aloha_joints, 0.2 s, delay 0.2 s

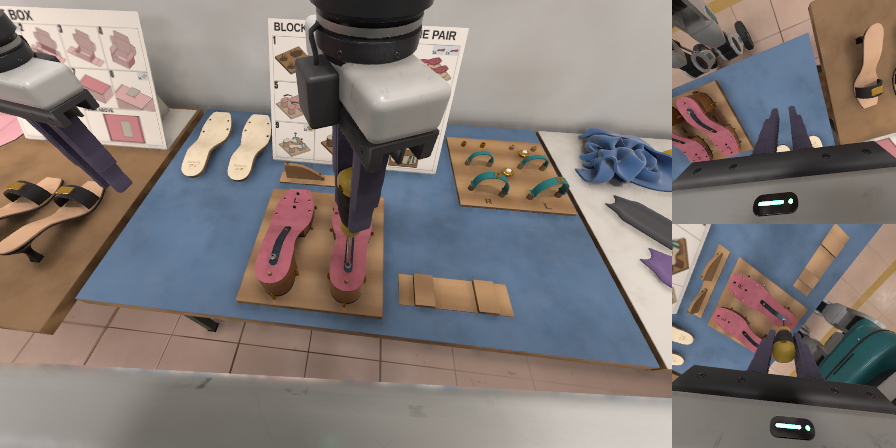R joints 139 12 -111 106 -44 73 144, 331 -6 233, 0 0 -100, -92 -39 0, 32. L joints 117 70 -103 108 102 -99 23, 410 360 181, 0 0 -100, 26 97 0, 19. Torso joints 359. Head 3 55. Camera 142 4 467, 58 3 -82, 5 -100 0
[2.041, 1.215, -1.792, 1.877, 1.787, -1.733, 0.398, 0.15, 2.434, 0.214, -1.935, 1.851, -0.763, 1.282, 2.517, 0.25, 0.359, 0.048, 0.958]

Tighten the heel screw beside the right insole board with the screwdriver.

[2.042, 1.215, -1.792, 1.878, 1.788, -1.734, 0.399, 0.15, 2.480, 0.210, -1.977, 1.859, -0.720, 1.251, 2.716, 0.00, 0.359, 0.048, 0.958]
